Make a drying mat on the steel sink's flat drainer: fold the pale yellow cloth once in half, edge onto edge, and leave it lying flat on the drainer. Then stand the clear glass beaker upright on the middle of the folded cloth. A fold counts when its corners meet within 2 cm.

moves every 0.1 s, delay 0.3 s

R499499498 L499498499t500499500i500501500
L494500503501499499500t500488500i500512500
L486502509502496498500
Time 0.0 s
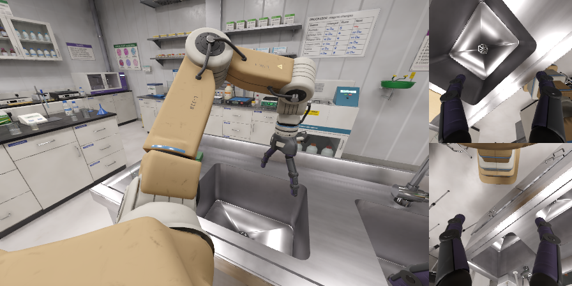C525 R558555255500600500468500595126t500426646i500574647e537485192 L551580354500600500532500405126t500575646i500426647e496498342

L476505517504493496500t500489500i500511500
L466508524505491495500t500493500i500511500
L461510528506490494500t500494500i500511500
L461510529506490494500t500495500i500511500e457516513
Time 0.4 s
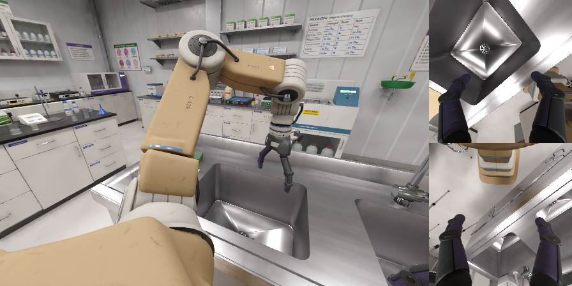C525 R558555255500600500468500595126t500426646i500574647e537485192 L547581358502600502535501406110t500564646i500437647e493499344

L461510529506489494500t500494500i500511500e457516508
L462510528506489495500t500493500i500511500e460514503
L460510529507489495500t500493500i500511500e460514499
L460510530507489494500t500492500i500511500e460516497
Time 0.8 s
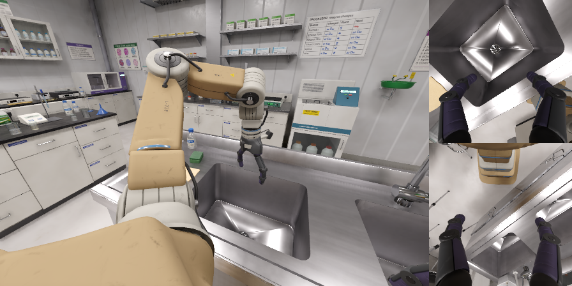C525 R558555255500600500468500595126t500426646i500574647e538485192 L531586371511599510549504413091t500556646i500449647e474505351

L460510530506489494500t500492500i500512500
L459510530507489495500t500492500i500512500
L459510530507488495500t500492500i500512500
L460509530507488494500t500490500i500511500
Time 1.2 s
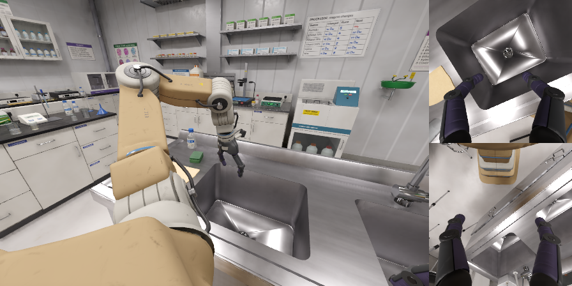C525 R558555255500600500468500595126t500426646i500574647e538485192 L515591384518596521563505422069t500547646i500462647e455512351

L460509530507489494500t500488500i500506500
L460509529506489495500t500488500i500504500
L460510530506489494500t500491500
L462510529507489494500t500494498i500511497
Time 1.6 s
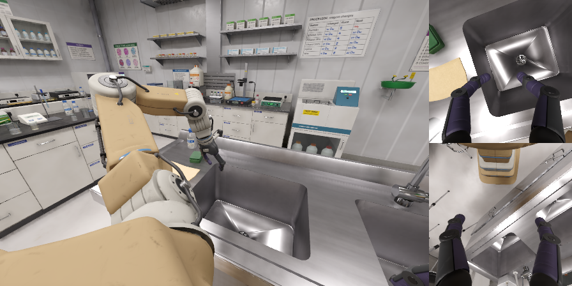C525 R558555255500600500468500595126t500426646i500574647e538485192 L499596398522592532576505435045t500536647i500475647e441517346

L462509528507489494500t500495500i500501500
L463508527506490495500t500493498i500508497
L470506522505491496500t500498501i500496501
L480503514504494497500
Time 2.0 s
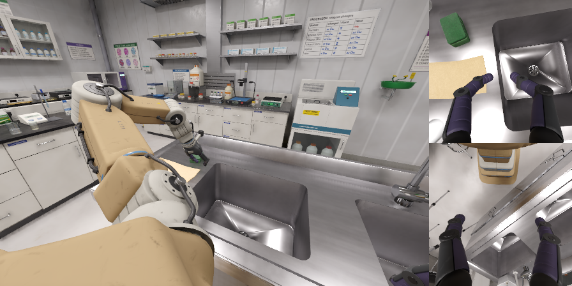C525 R558555255500600500468500595126t500426646i500574647e538485192 L482602412524587543585503448027t500525646i500481646e433521342

L489501507t500502501
hold
L499498499
hold
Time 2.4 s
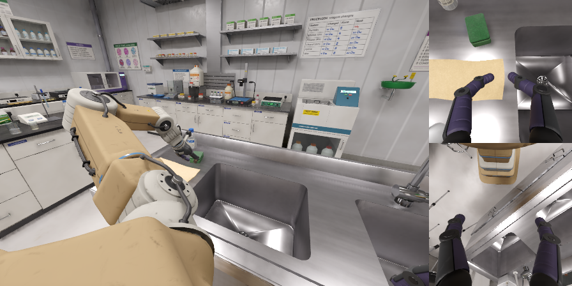C525 R558555255500600500468500595126t500426646i500574647e538485192 L471605421524583551591500458026t500522646i500480646e429525340

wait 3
L500496498
hold
L499497498
hold
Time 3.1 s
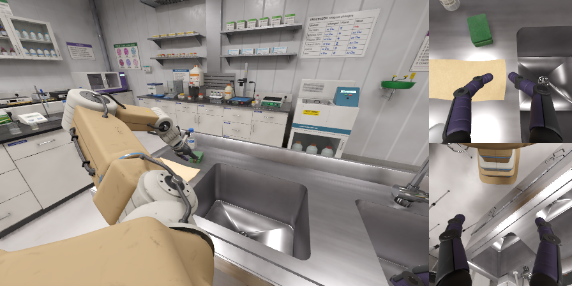C525 R558555255500600500468500595126t500426646i500574647e538485192 L471605421523583551591500458027t500523646i500479647e429525340

hold
L500509499
L500521500500501499500
L499531501500503499500e500521509
L498537501500504500500
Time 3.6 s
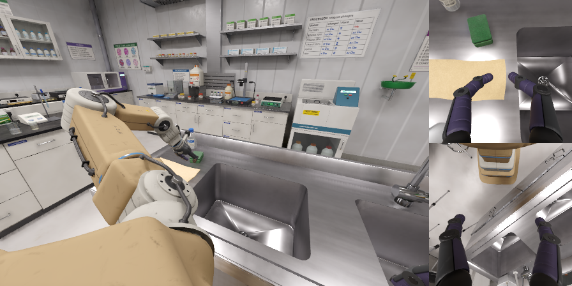C525 R558555255500600500468500595126t500426646i500574647e538485192 L471604421523583551591500458027t500523646i500479647e429525340

L499529500
L499517499501501500500
L499507499501501500500
hold
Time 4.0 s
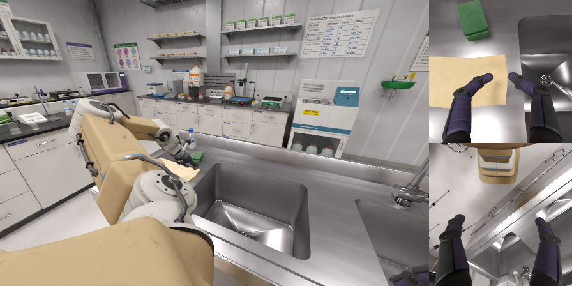C525 R558555255500600500468500595126t500426646i500574647e538485192 L471618422526583550589500454027t500523646i500479647e429532343

hold
hold
L500499498
L500501498
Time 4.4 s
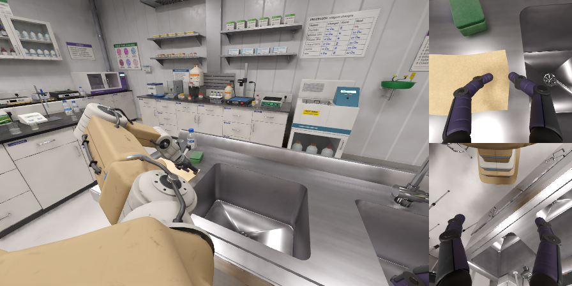C525 R558555255500600500468500595126t500426646i500574647e538485192 L471623422526582550588500453027t500523646i500479647e430534345

L499502498
L499502498
L500502498
L500503499500501500500
L499503499
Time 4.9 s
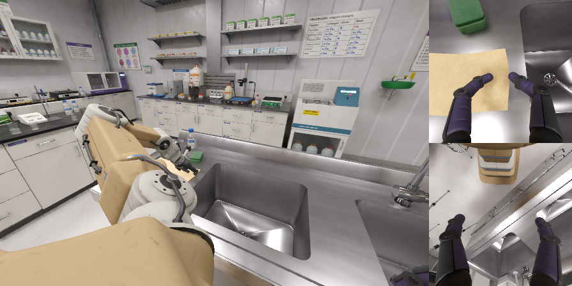C525 R558555255500600500468500595126t500426646i500574647e538485192 L471624422526582550588500453027t500523646i500479647e430534345

L499503498
L499503499
L500503499
L500504498i500499500
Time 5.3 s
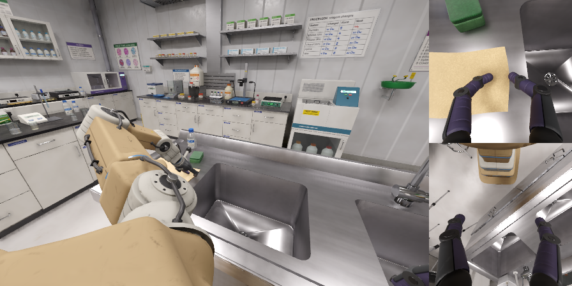C525 R558555255500600500468500595126t500426646i500574647e538485192 L471626422527583550588500452027t500523646i500479647e431535345

L500498499
L499498499
Li500499501
hold
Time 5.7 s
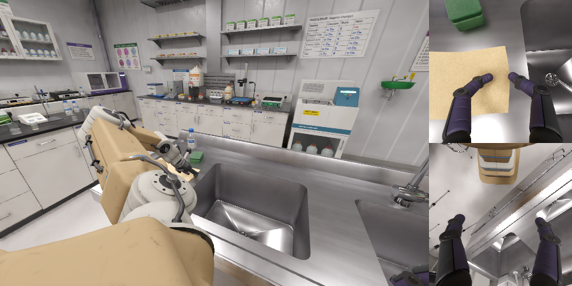C525 R558555255500600500468500595126t500426646i500574647e538485193 L471627422527582550588500452027t500522646i500478646e431536346

hold
hold
hold
L500500498i500498501
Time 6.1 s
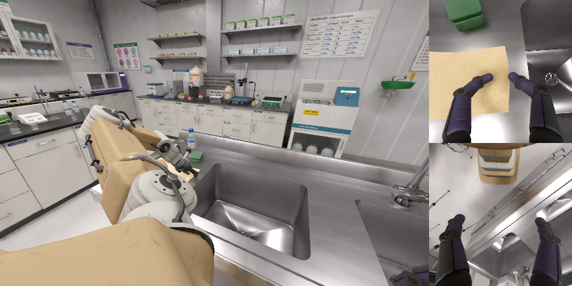C525 R558555255500600500468500595126t500426646i500574647e538485192 L471627422527582550588500452027t500522646i500479646e431536346

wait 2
L499501498t500498500i500502500
Lt500494498i500509497
Lt500490497i500515495
Lt500489496i500516494
Li500512496
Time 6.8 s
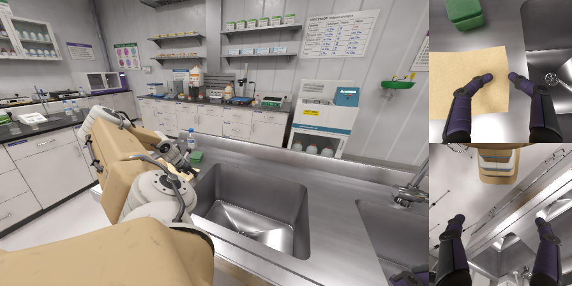C525 R558555255500600500468500595126t500426646i500574647e538485192 L471627422527582550588501452026t500522646i500479647e431536346

L500499499t500495499i500506499
L500499499t500499501i500499502
L500500499t500500501
Lt500498500i500501501
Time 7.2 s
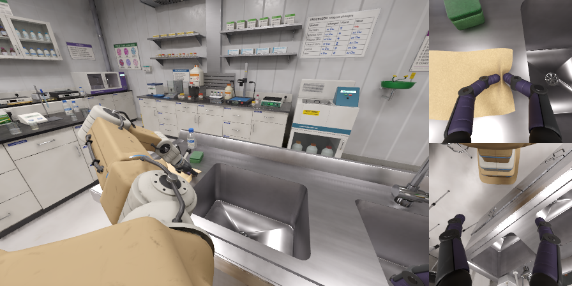C525 R558555255500600500468500595126t500426646i500574647e538485192 L471627422527583550588500452004t500512643i500492642e431536346

Li500502500
L500501499t500496499i500505499
Lt500494498i500507497
Lt500493498i500509497
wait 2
Lt500493498i500509497
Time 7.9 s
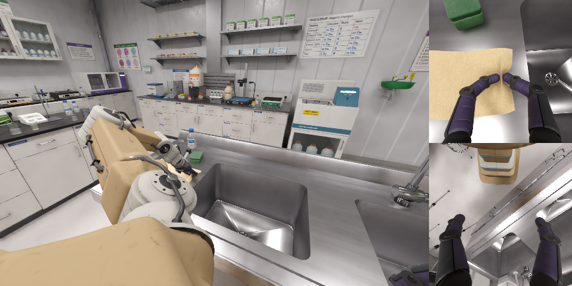C525 R558555256500600500468500595126t500426646i500574647e538485193 L471627422527582550588500452003t500511644i500492644e431536346

hold
Li500510496
Lt500492497
L499498500
L498490500501499500500
L497481500502499499500
L493472501503500499500t500495498i500506498
L489468503503500499500t500498499i500502500
L482467507503500498500
L477470510503500498500
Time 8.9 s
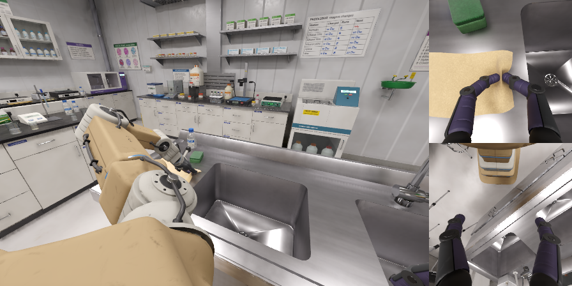C525 R558555255500600499468500595126t500426646i500574647e538485192 L470624422527582551588500453002t500511645i500492644e430534344

L471474512504500498500e500487494
L467479514504500498500e505486499
L464485516504500498500e506494504
L468491514504500498500e505500506
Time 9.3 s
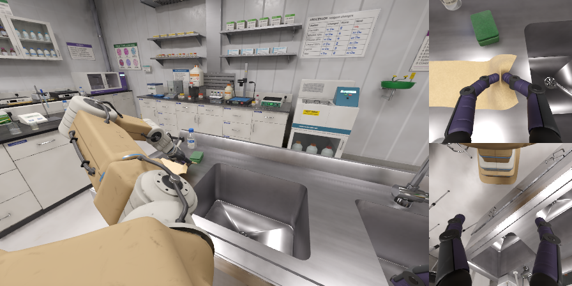C525 R558555255500600500468500595126t500426646i500574647e538485192 L463611426529579554588500453003t500511645i500491645e427529340

L483496506
L494497501
hold
hold
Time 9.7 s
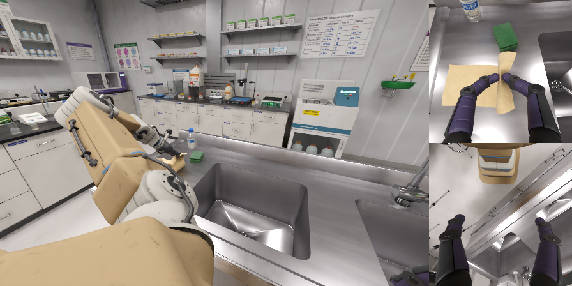C525 R558555255500600500468500595126t500426646i500574647e539485192 L449605433531575558588500453003t500511645i500491645e429525340

hold
hold
hold
hold
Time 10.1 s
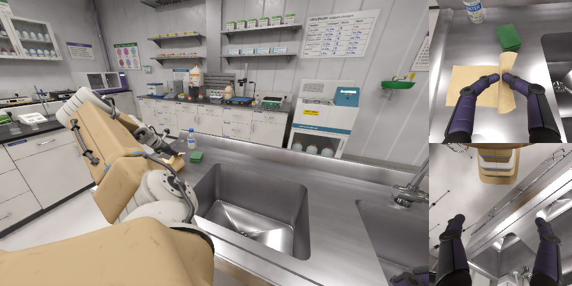C525 R558555255500600500468500595126t500426646i500574647e539485192 L448604433531574559588500453003t500511645i500491645e429525340

hold
L498499499
L488500505501498500500
L477502512502495499500
L473507514502494499500
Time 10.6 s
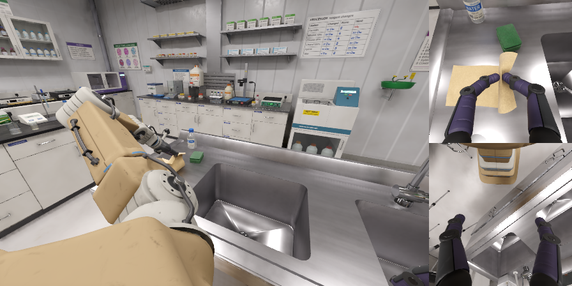C525 R558555255500600500468500595126t500426646i500574647e539485192 L448604433531574559588500453003t500511645i500491645e429525340

L472511514502494499500t500497499i500504499e504522512
L473518513503494499500t500496499i500505498
L475524511503493500500t500494498i500507497
L478526510503493500500t500493497i500509496
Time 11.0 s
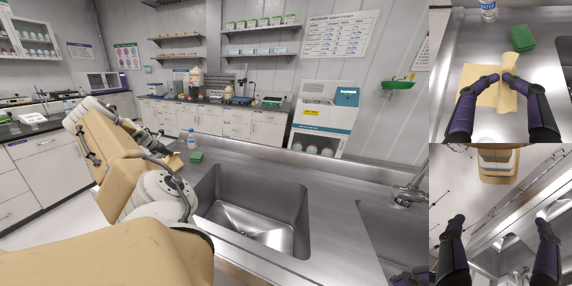C525 R558555255500600500468500595126t500426646i500574647e539485192 L438607439528573563591500459003t500511645i500491645e429530342

L481525509503493500500t500492497i500511496
L483520508503493500500t500491497i500512495
L484513507502494500500
L485506506501496500500t500491496i500513494
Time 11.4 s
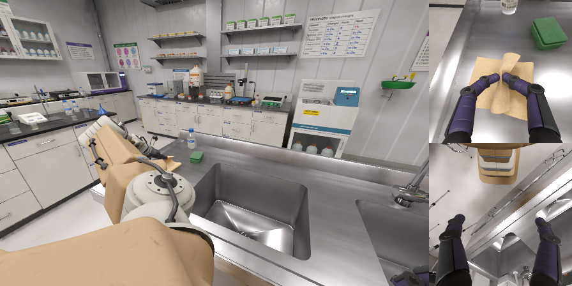C525 R558555255500600500468500595126t500426646i500574647e539485192 L428618445523570567595500468002t500510645i500491645e430543346

L487502505t500493497i500511496
L491500503t500496499i500506498
L495498501t500497499i500504499
L499498498500500500500t500501499i500500499
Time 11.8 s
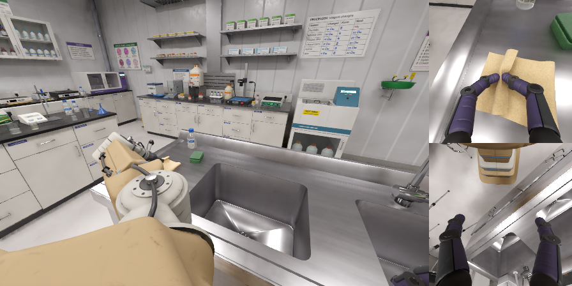C525 R558555255500600500468500595126t500426646i500574647e539485192 L421623449519568571597500474002t500510645i500491645e433555348

Lt500509500i500491500
Lt500514501i500485501
Lt500513501i500485501
Li500490501
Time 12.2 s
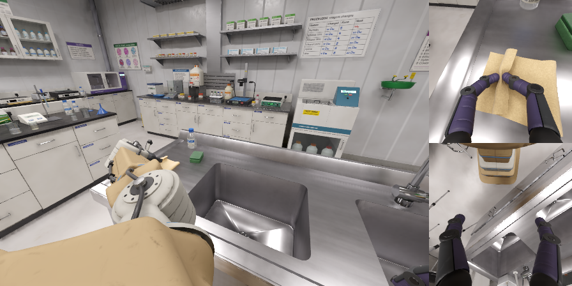C525 R558555255500600500468500595126t500426646i500574647e539485192 L419624450519568571597500474004t500511645i500491645e437561351

hold
hold
hold
hold
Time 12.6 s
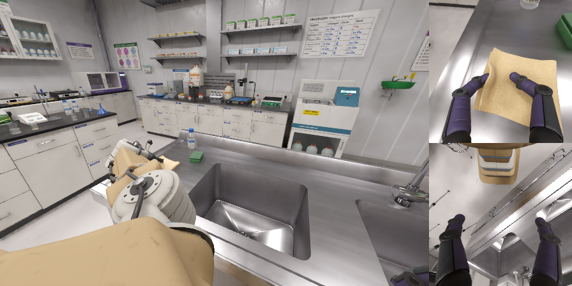C525 R558555255500600500468500595126t500426646i500574647e539485192 L419624450519568571597500474033t500525646i500476647e437561351

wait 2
L500488494t500509500i500491500
L500476492t500521500i500479500
L500463489t500531500i500468500
L500454486500499500500
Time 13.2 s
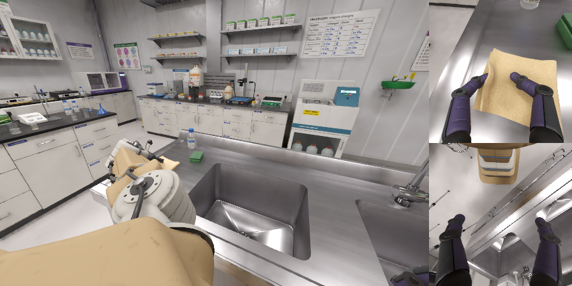C525 R558555255500600500468500595126t500426646i500574647e539485192 L419624450519568571597500474034t500526646i500475647e437561351

L500454479500497499500
L500460472499494499500
L499469464498489499500t500502500e490453471
L500482459497487499500e494460471
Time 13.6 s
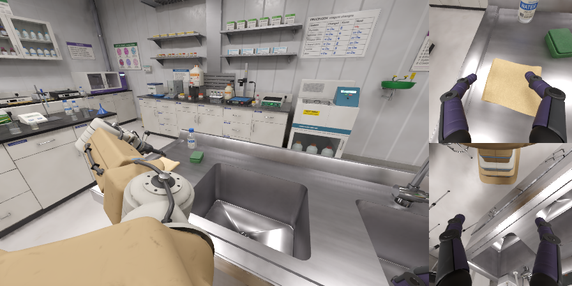C525 R559555255500600500468500595126t500426646i500574647e539485192 L419608446517569571597501476094t500556646i500445647e428544345

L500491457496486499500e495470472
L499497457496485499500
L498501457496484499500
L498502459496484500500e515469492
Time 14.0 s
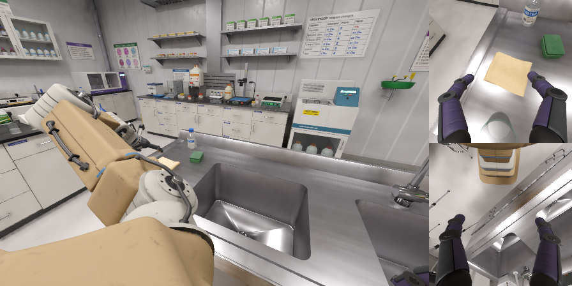C525 R558554255500600500468500595126t500426646i500574647e538485192 L418597430505571571600500492100t500559646i500442647e423522332

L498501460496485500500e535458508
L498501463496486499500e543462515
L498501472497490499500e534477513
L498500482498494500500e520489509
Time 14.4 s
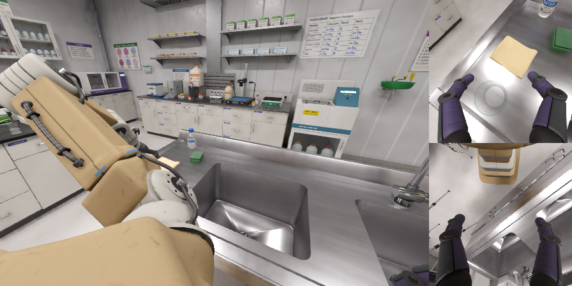C525 R558554255500600500468500595126t500426646i500574647e539485193 L418597413489574566599500516100t500559646i500442647e425510323

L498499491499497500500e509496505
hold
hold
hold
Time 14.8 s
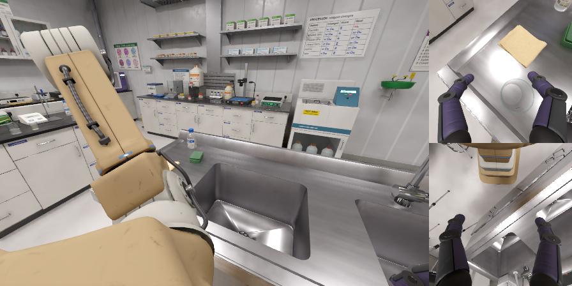C525 R558555255500600500468500595126t500426646i500574647e538485192 L417598402481576562596500529100t500559646i500442647e439498327

L506499495e506498504
L513500491e513494507
L519501486e520492509
L523503484t500498500i500501500e524493512
L521511487t500494500i500506501e523501519
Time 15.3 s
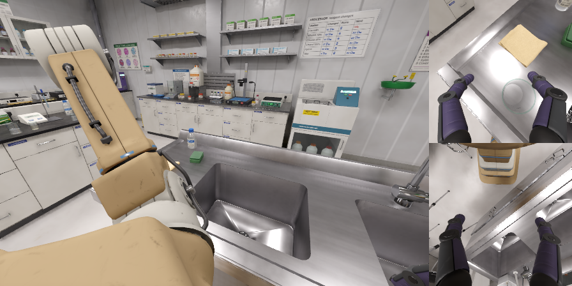C525 R558554255500600500468500595126t500426646i500574647e539485192 L418598401481576562596500529100t500559646i500442647e441497327

L514520492i500504500e512511523
L505527498i500504500
L500527501
L498520501t500501500i500504500
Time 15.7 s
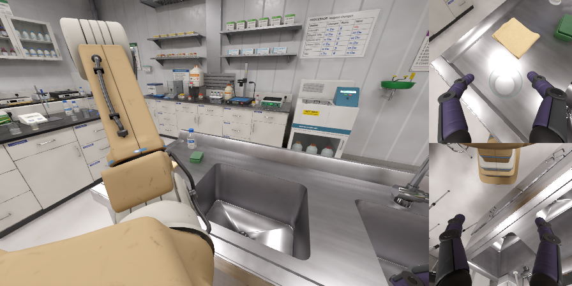C525 R558555255500600500468500595126t500426646i500574647e538485193 L427601396480576562595501530097t500557646i500443647e451495333

L499511500t500494500i500513500
Lt500501500i500503500
L500500499t500500499i500497500
Lt500502500
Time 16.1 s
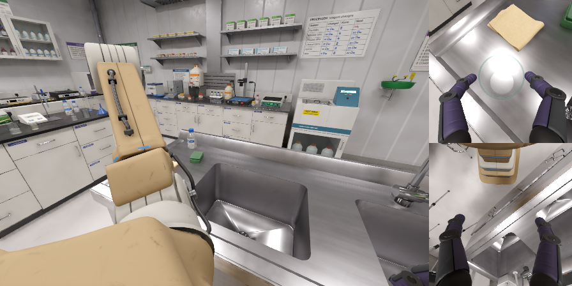C525 R558555255500600500468500595126t500426646i500574647e538485192 L428612396481577561596500530089t500553646i500448647e449502340

Lt500489500i500511500
Lt500487500i500511499
Lt500488500
Lt500498500i500512500
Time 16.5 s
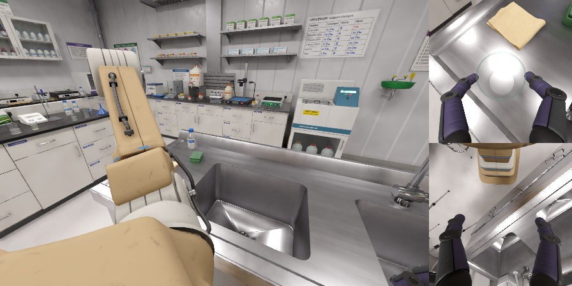C525 R558555255500600500468500595126t500426646i500574647e538485192 L428613396481576561596500529086t500553646i500450647e448504341

Lt500501500i500509499
Lt500495499i500517497
Lt500486498i500521495
Lt500484498i500519496
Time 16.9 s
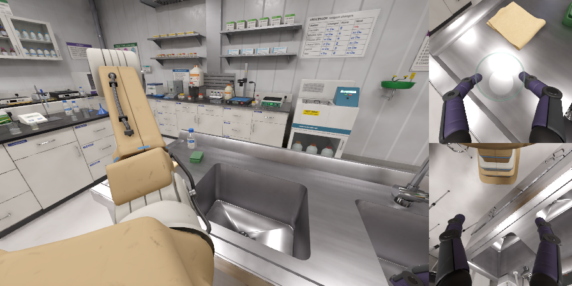C525 R558555255500600500468500595126t500426646i500574647e538485192 L428613396481577561596500529067t500542646i500458647e449504341

Lt500480498i500522496
Li500523496
hold
Lt500483498i500525495
hold
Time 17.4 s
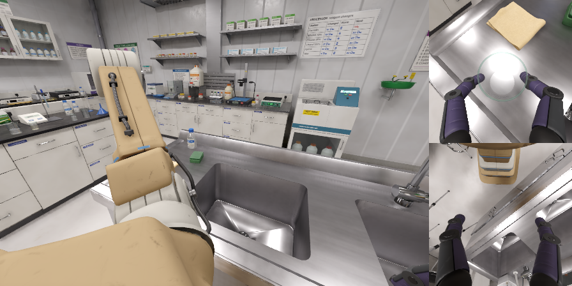C525 R558555255500600500468500595126t500426646i500574647e538485192 L428613396481577561596500529065t500544646i500462646e449504341

L499494499
L499488499
L499480505
L499474517
L498476532
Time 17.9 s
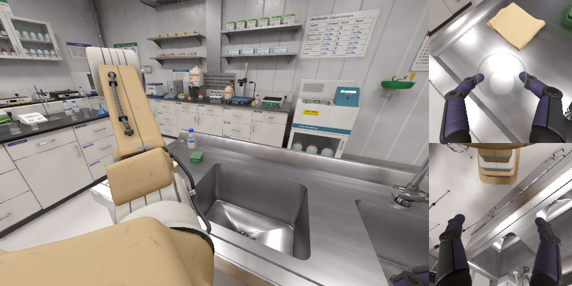C525 R558555255500600500468500595126t500426646i500574647e538485192 L428612396481577561596500529065t500543646i500462647e449503341

L498486544
L497495549
L497498552
L498498552
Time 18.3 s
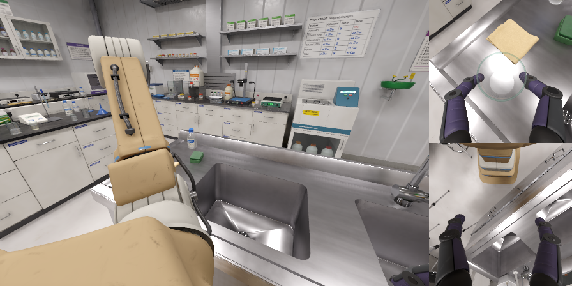C525 R558555255500600500468500595126t500426646i500574647e538485193 L428603407481577561596500529065t500543646i500462647e453499339

L498497551
L498501547
L498508538
L498512525
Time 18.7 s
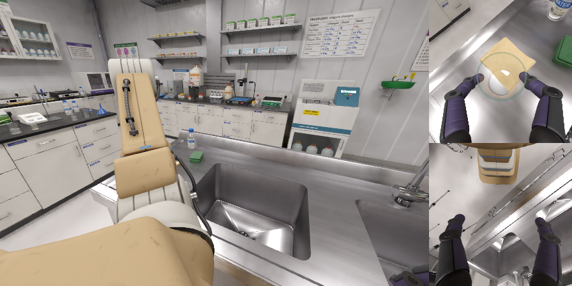C525 R558555255500600500468500595126t500426646i500574647e538485192 L427603430481577561596500529065t500543646i500462647e455507347

L499512510
L500508500
hold
hold
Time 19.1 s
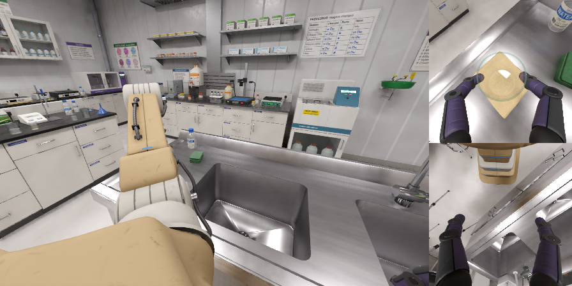C525 R558555255500600500468500595126t500426646i500574647e538485191 L427608444481577561596500530065t500543646i500462647e455521355

L499499499
L499499499
hold
L500499498
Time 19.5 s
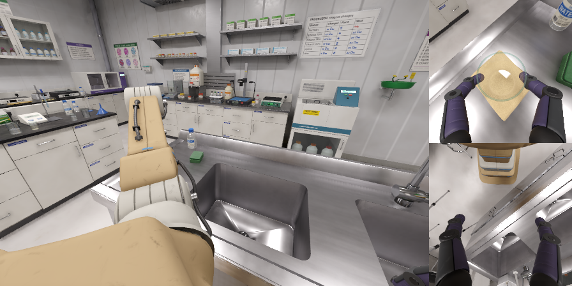C525 R558555255500600500468500595126t500426646i500574647e538485192 L427609445481577561596500530065t500543646i500462647e455523356

L499501498
L499502498
L500503499
L500503499
L500504498
